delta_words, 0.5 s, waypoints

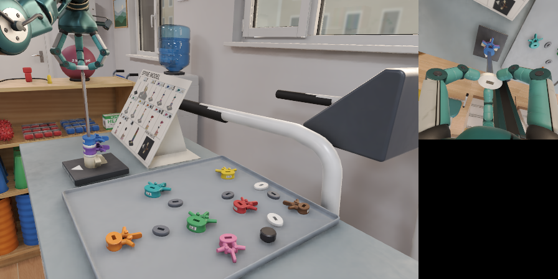R -335 75 784, 0 100 0, 42 0 -91, 34, tips 0 -25 136, 22 13 136, -22 13 136. Base. Camera 1231, 1 31 95, 100 -4 0

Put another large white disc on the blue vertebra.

R down 7 close 3t500501500i498498499m501498499 B500500500
